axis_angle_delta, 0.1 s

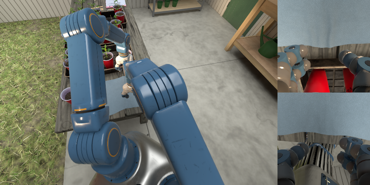R 339 267 888, -1 1 -100, 73 -68 -1, 49, tips 0 -37 116, 16 35 118, -15 36 117. L 483 425 890, -1 0 -100, -74 67 1, 50, tips 0 37 116, 15 -36 117, -15 -36 117. Camera 39 37 1521, 44 28 -85, 54 -84 0

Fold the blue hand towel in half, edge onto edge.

right position: 0.3 -0.1 -2.7; gripper: 5.0; thumb: 0.0 0.0 0.0; index: 0.0 0.0 0.0; middle: 0.0 0.0 0.0
left position: 0.6 0.5 -2.9; rotation: 0.38 -0.58 -0.72 0.7; gripper: 5.0; thumb: 0.0 0.0 0.0; index: 0.0 0.0 0.0; middle: 0.0 0.0 0.0
